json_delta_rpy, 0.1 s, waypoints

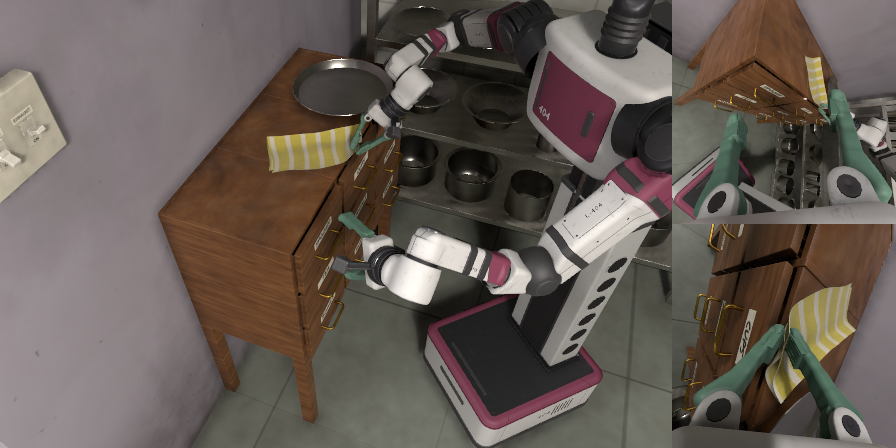R 375 -364 918, 66 -11 -74, 61 -51 61, 2. L 549 -4 1007, 15 -87 -47, -12 -49 87, 100. Camera 813 621 1818, -24 -63 -74, -92 38 -3

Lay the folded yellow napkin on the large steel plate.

{"right": {"position": {"x": -0.1, "y": 0.0, "z": -0.5}, "rotation": {"roll": 0.2, "pitch": 0.3, "yaw": -0.4}, "grip": 0.00}, "left": {"position": {"x": 0.1, "y": -0.5, "z": 0.0}}}
